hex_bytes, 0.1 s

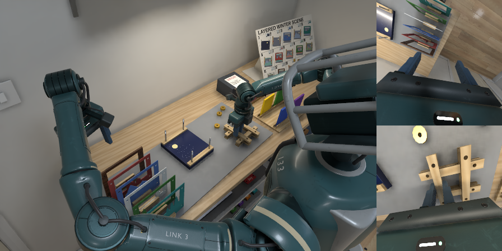R 234 851 859, 0 100 0, 70 0 71, 17. L -227 566 492, 11 99 1, -57 7 -82, 86. Base. Camera 1694, 2 69 72, 100 -3 0

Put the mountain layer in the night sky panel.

800800800800800800E367F982D85585985D7688B6800800800
